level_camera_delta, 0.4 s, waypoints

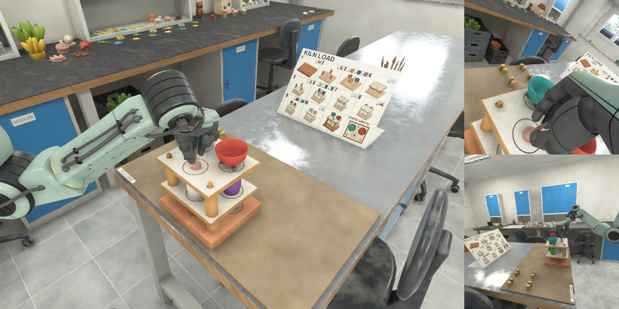R -91 407 553, -4 99 13, 25 -11 96, 13, tips 20 40 148, 31 72 150, 8 72 149, -14 48 79. Base. Camera 645, 0 60 80, 100 0 0

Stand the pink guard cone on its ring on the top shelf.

R499461501500500499500t500499500i500501500m500501500r500500500 B500500500
